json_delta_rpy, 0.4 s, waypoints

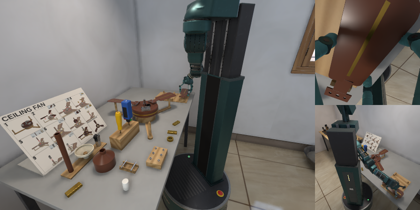R -206 -482 771, 7 -8 -99, -69 71 -10, 104, tips 0 -59 152, 53 30 152, -52 30 152. Base. Camera 557 651 1249, -34 -85 -41, -92 38 -3

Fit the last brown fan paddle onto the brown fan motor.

{"arm": {"position": {"x": 3.3, "y": 4.2, "z": 3.9}, "rotation": {"roll": 0.1, "pitch": -0.1, "yaw": 0.0}, "grip": 0.60, "thumb": {"thumb_x": 0.0, "thumb_y": 13.5, "thumb_z": -0.1}, "index": {"index_x": -6.0, "index_y": -3.0, "index_z": 0.5}, "middle": {"middle_x": 3.7, "middle_y": -1.8, "middle_z": -0.1}}}
